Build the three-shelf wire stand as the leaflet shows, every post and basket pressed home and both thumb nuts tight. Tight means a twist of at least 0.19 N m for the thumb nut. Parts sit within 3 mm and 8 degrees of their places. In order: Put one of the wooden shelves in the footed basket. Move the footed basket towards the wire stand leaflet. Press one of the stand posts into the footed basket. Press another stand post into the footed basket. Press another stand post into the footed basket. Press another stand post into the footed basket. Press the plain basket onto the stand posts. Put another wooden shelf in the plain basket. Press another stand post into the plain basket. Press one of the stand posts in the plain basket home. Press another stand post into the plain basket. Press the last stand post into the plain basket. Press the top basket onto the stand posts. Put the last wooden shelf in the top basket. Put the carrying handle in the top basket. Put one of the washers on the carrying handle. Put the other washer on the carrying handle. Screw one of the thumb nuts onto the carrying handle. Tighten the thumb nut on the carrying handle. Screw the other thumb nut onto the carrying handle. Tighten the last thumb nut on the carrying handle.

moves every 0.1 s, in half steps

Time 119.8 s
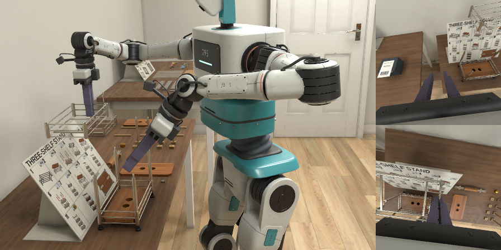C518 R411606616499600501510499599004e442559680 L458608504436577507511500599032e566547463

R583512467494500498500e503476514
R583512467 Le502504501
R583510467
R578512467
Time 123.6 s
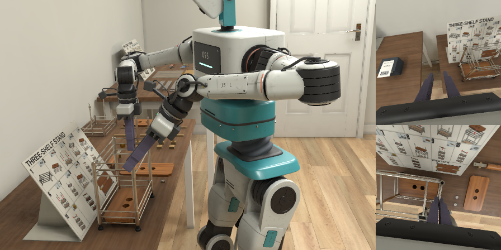C518 R446634602499600500511500599004e443570677 L458608504436577507511500599032e566548463

R501504498
R501506498
R501508498
hold
R500498500
hold
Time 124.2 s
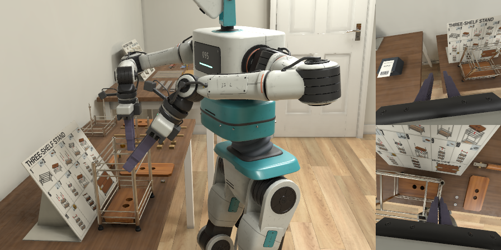C518 R446635602500600500511500599004e443570677 L458608504436577507511500599032e566548463

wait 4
R501498498
hold
R499500497
R501504498
R501506498
R499508497
R499512497
R499514497
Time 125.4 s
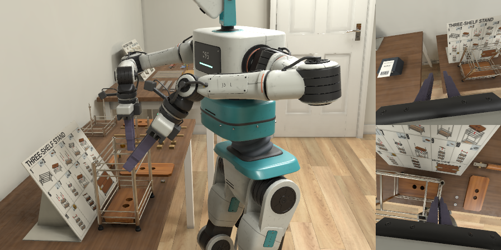C518 R446635602500600500511500599004e443570677 L459607504436577507511500599032e566548463

R499518497
R498520499
R498522499
R499524497
hold
R498498499
hold
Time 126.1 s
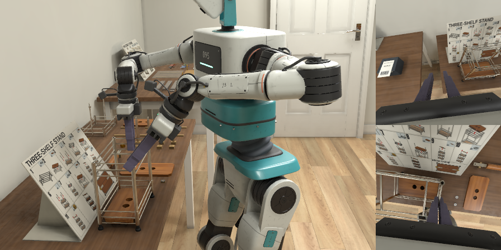C518 R446635602500600500511500599004e443570677 L459608504436577507511500599032e566548463

hold
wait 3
R500498500
hold
hold
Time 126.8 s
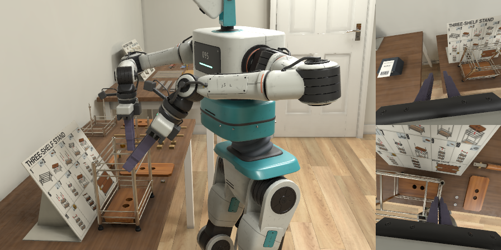C518 R445635602500600500511500599004e443570677 L458608504436577507511500599032e566548463

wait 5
R500496500497500501528
R500500500500500500500
hold
hold
hold
hold
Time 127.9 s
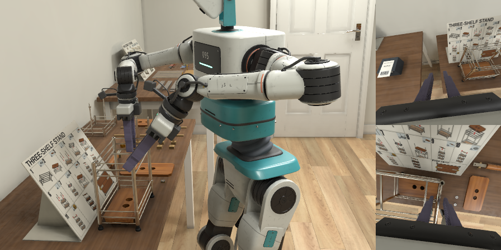C518 R445635602499600500511500599032e443570677 L458608504436577507511500599032e566548463

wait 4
R501500503
hold
hold
hold
R500488500
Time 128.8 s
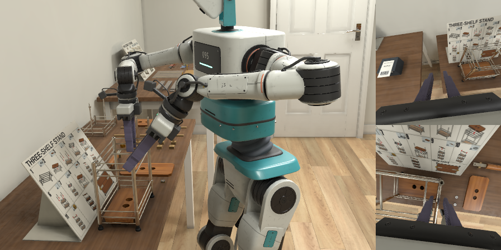C518 R446635603499600500511500599032e443570678 L458608504436577507511500599032e566548463

R500472500
R498448499
R499430502500502500500
R500430519502512501500
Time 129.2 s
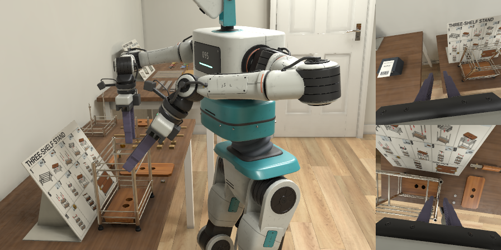C518 R445624603499600500511500599032e442566677 L458608504436577507511500599032e566548463

R503446540504524505500
R503474554506532506500
R502498560506534506500
R500510564507534507500
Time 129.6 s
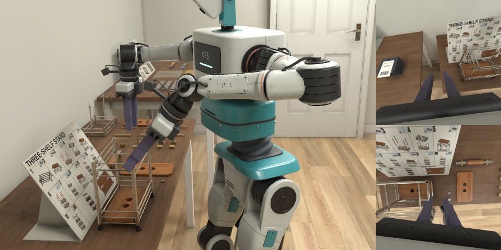C518 R446617613495600504532498595032e445562685 L458608504436577507511500599032e566548463

R501512565507536507500
R504512564506536506500
R504514564506534506500
R502514563507534507500
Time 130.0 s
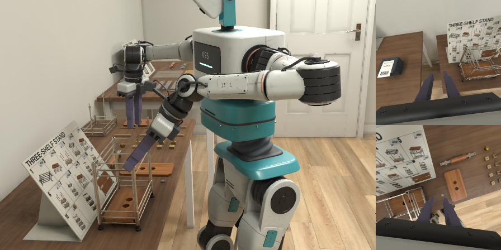C518 R447620627492599509556497583032e451562696 L458608504436577507511500599032e566548463

R502514563507536507500
R503514562507536507500
R503516559507534507500
R503520554507534507500
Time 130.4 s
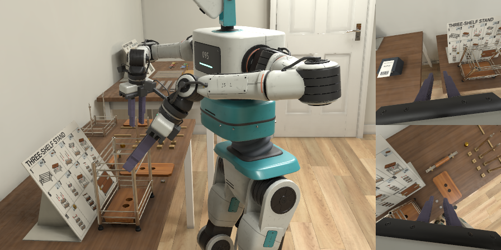C518 R447623641490598517576497564032e457562704 L458608504436577507511500599032e566548463

R504526553507534507500
R507532549508534505500
R506538546508536505500
R505544541511536505500
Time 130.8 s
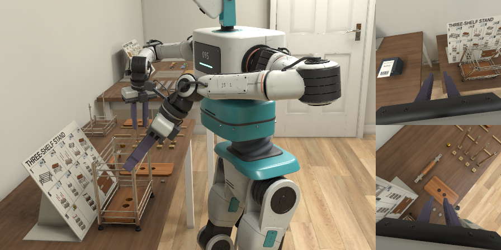C518 R448630652491596525591497542032e463563709 L458608504436577507511500599032e566548463

R506550535511534505500
R506558528511532505500
R507568523512532503500e488522485
R505576518512534503500
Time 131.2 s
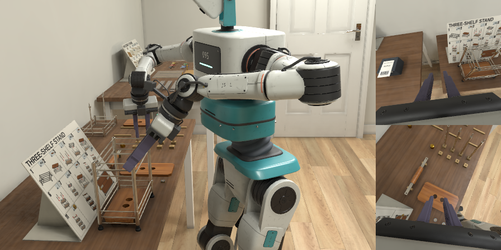C518 R450643658496593536598497517032e462567708 L459608504436577507511500599032e566548463

R504580512512534503500
R510582511512532503500
R510578511511528502500
R507570507506518502500
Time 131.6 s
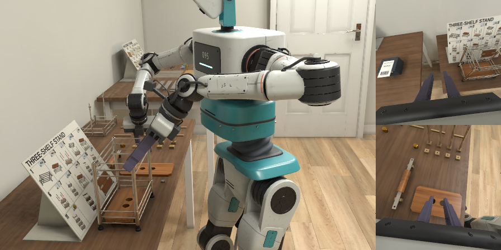C518 R451661661505589544600499493032e459576702 L458608504436577507511500599032e566548463

R506560502502508501500
R503550499
R501540498
R499530497499500502500
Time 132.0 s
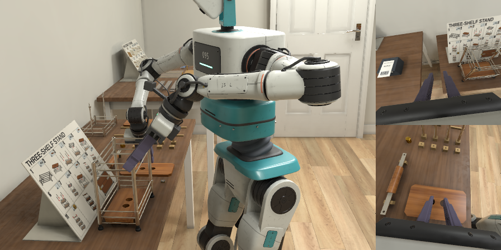C518 R452672661506589545599499489032e458581699 L458608504436577507511500599032e566548463

R499518497
R500508500500500500500
R500504500
hold
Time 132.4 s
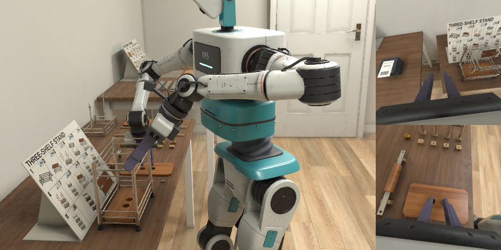C518 R452675661506589545599499489032e458582698 L458608504436577507511500599032e566548463

R500500500
hold
R500500500
R500502500
R500506500
R500508500
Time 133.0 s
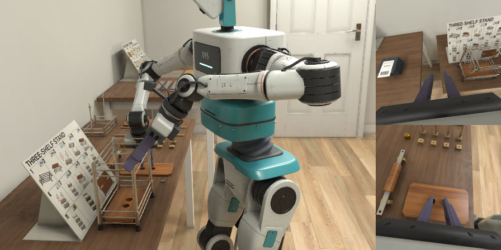C518 R452675661506589545599499489032e458582698 L458608504436577507511500599032e566548463

R500510500
R498510499
R498508499
R500508500
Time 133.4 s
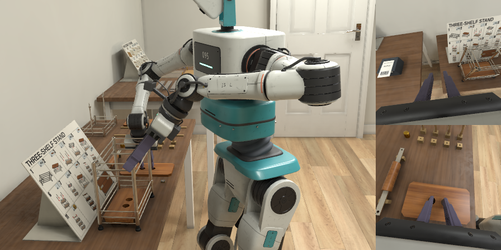C518 R452677661506589545599499489032e458583697 L458608504436577507511500599032e566548463

R500508500
R498508499
hold
R500504500
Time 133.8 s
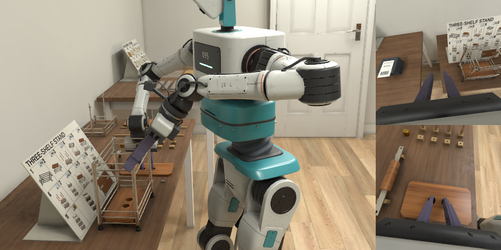C518 R452679661506589545599499489032e458584696 L458608504436577507511500599032e566548463

hold
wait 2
R500500500500500500493
hold
hold
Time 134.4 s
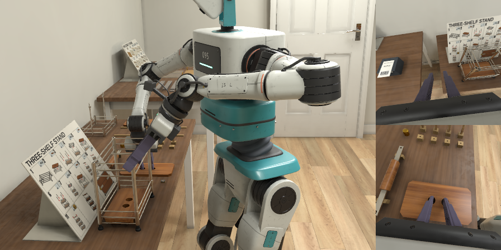C518 R452679661506589545599499489030e458584696 L458608504436577507511500599032e566548463

hold
R500500500500500500493
hold
R500500500500500500493
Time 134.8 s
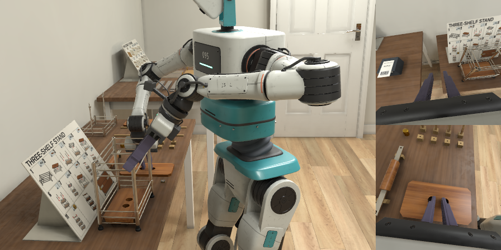C518 R452679661506589545599499489019e458584696 L458608504436577507511500599032e566548463

hold
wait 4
R502494501
R501488503
R499478502
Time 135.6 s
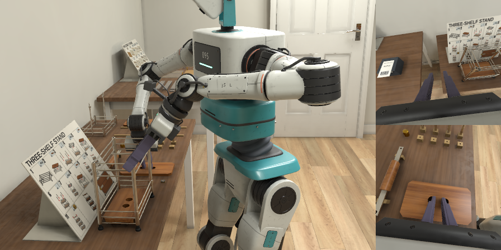C518 R452678661506589545599499489018e458584697 L458608504436577507511500599032e566548463

R500470500
R501460498500498500500
R500448500500494500500
R498432499500484500500
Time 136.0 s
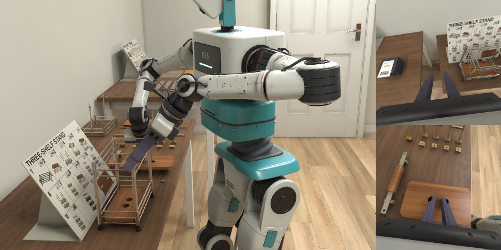C518 R452670661505589545600499491018e459580700 L458608504436577507511500599032e566548463

R497420498502478501500
R497414498503474499500
R497414498501474498500
R495414497501474498500e498462511
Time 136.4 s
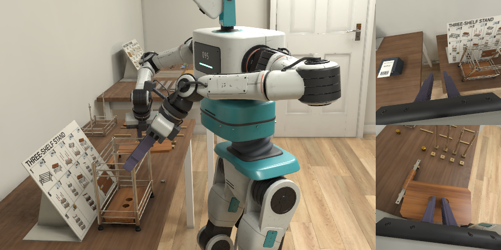C518 R451651660496589545600500510018e459573703 L458608504436577507511500599032e566548463

R497414498503474499500
R496412495503474499500
R496414495500474500500
R495416490500472500500e493460500
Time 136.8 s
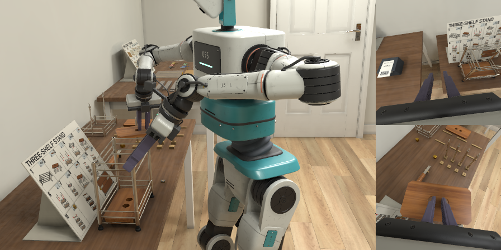C518 R450632659487589543596500530018e459565705 L458608504436577507511500599032e566547463

R496418481503470499500e483452489
R492428464503468499500e471450472 Le500498500
R490444449501466498500e462450459
R491460435500466500500e457454444 Le502508501
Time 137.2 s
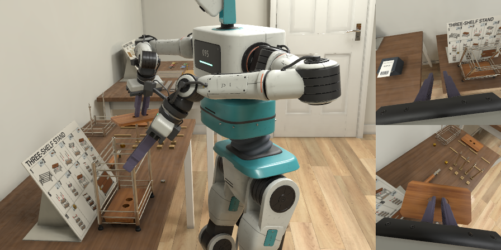C518 R449617652477589539585499552018e453555700 L459608504436577507511500599032e566547463

R493474422500466500500e454450430
R493486415500468500500e456446420 Le502506501
R491492409498470499500e463436413
R493498407498468499500e472430411
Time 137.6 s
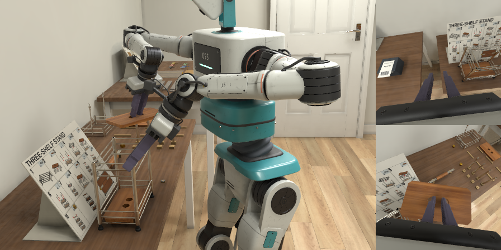C518 R447613634468589533570499571018e444543683 L458607504436577507511500599032e566547463

R491500409498468499500e481444414
R490498408498470499500
R490496411498470499500
R492496412497468501500
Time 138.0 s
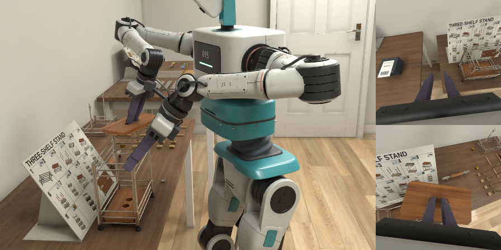C518 R445613615462589525552498585018e440535665 L458608504436577507511500599032e566547463

R493494410497468501500
R493496407500468500500
R492498405500468500500e501494435
R494498406498468499500
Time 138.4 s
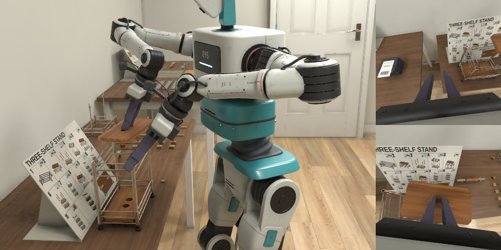C518 R443612595458589515530498595018e439534650 L458608504436577507511500599032e566547463

R494500413497470501500 L500500500
R494508427497478501500
R496518443499486502500
R496522462500492500500
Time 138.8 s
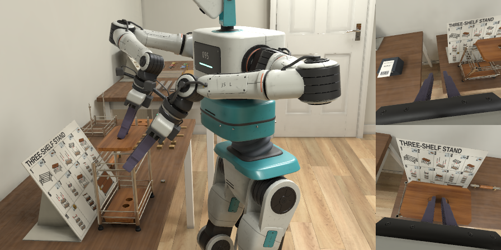C518 R442614578456589507513499599018e440536639 L458608504436577507511500599032e566547463

R498522477
R499516487
R499510494
R499504497499498502500
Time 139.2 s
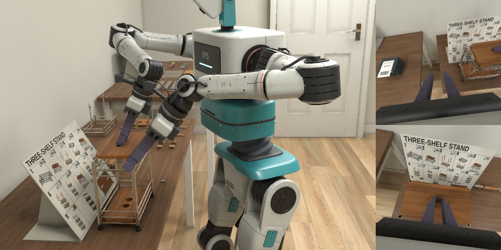C518 R441618575456590506512499599018e440538636 L458608504436577507511500599032e566547463

R500500500
R502498501500500500500
hold
R500500500
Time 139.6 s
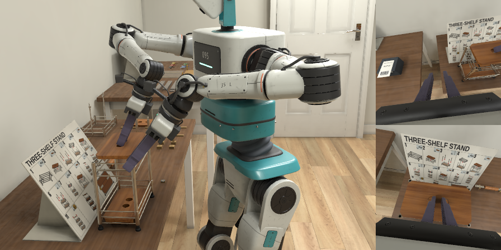C518 R441618575456589506511499599018e440538636 L458608504436577507511500599032e566547463

hold
R500502500
R500506500
R501510498
R501510498
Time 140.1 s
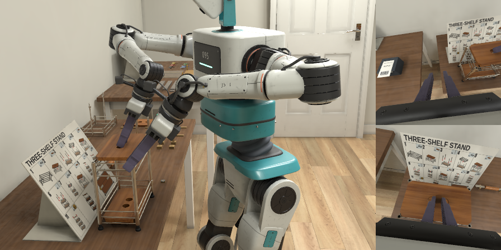C518 R441620575456589506511499599018e440539636 L458608504436577507511500599032e566547463

R501510498
R500510500
R500510500
R500510500
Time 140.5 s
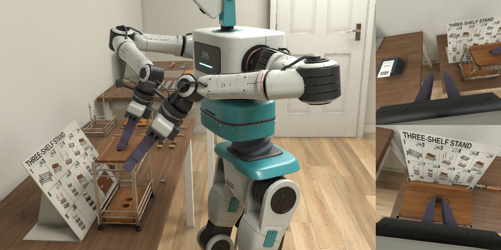C518 R441622575456589506511499599018e440541636 L458608504436577507511500599032e566547463

R500510500
R500510500
R501510498
R501510498
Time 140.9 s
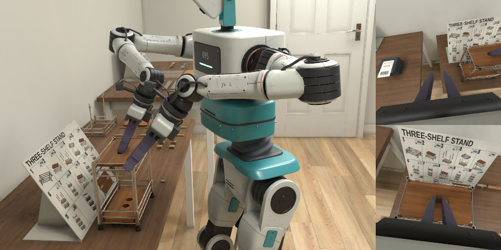C518 R441625574456589506511499599018e440542635 L458608504436577507511500599032e566547463

R500510500
R500510500
R502510501
R502510501
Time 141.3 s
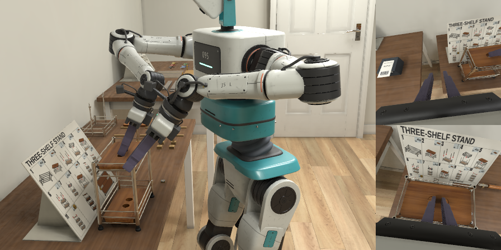C518 R441627574455589506511499599018e440543635 L458608504436577507511500599032e566547463

R502510501
R500510500
R498510499
R499510502
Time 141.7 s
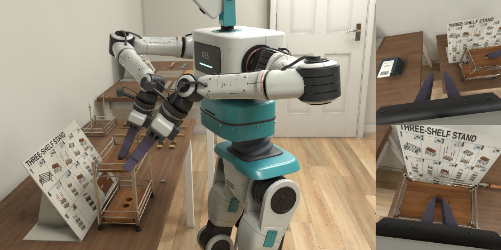C518 R441630574456589506511499599018e439545634 L458608504436577507511500599032e566547463

R501508503
R502506501
R500504500
R500504500
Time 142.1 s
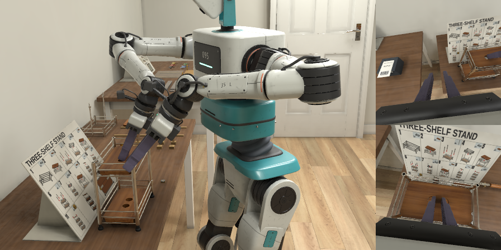C518 R441631575456589506511499599018e439546634 L458608504436577507511500599032e566547463

R500506500
R500506500
R500498500
hold
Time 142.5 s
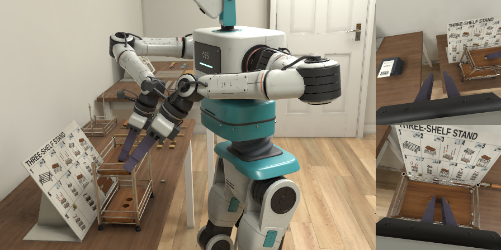C518 R441631575455589506511499599018e439546634 L458608504436577507511500599032e566547463

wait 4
R500500500500500500514
R500500500500500500511
hold
hold
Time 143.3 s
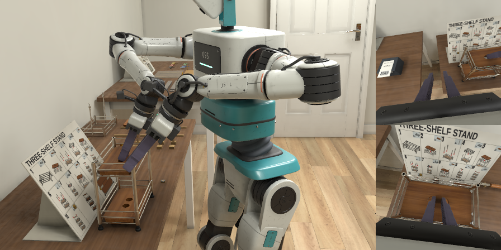C518 R441631575456589506511499599022e439546634 L458608504436577507511500599032e566547463

hold
hold
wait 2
R500488500
R500472500
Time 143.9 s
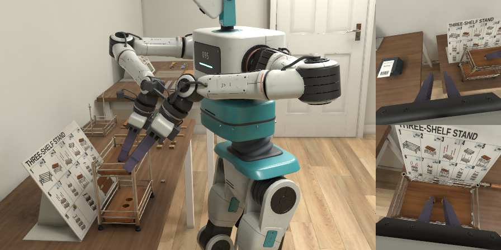C518 R441630575456589506511499599029e439545634 L458608504436577507511500599032e566547463

R501446498
R502426501500502500500
R503424518498508496500
R503436544497514493500
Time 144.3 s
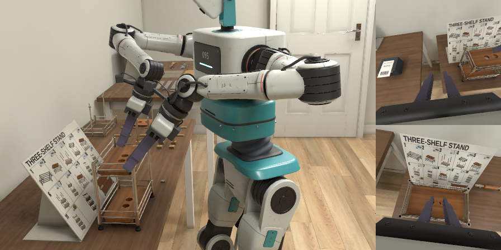C518 R442617576457590506513500599029e440538638 L458608504436577507511500599032e566547463

R503466573495522490500
R506496591492528486500
R505510603491532485500
R505510603491532485500
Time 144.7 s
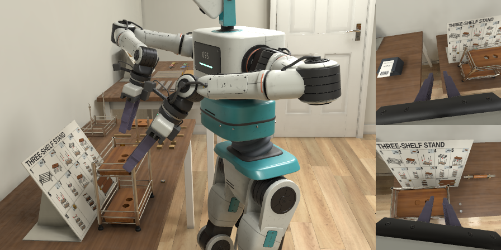C518 R443613595466594508532504595029e439537659 L458608504436577507511500599032e566547463

R505510603492532483500
R507512601494532484500
R505512603492532486500e542518620
R505510603492532486500
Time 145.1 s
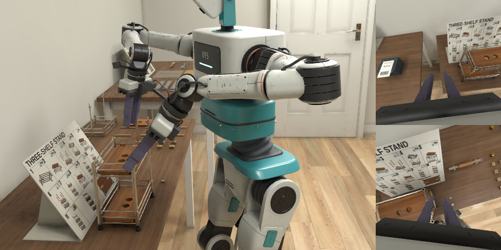C518 R444615617479598507554505584029e445542686 L458608504436577507511500599032e566547463

R508510602492532486500
R508512602494532487500
R511508602495532490500
R514508604495530490500
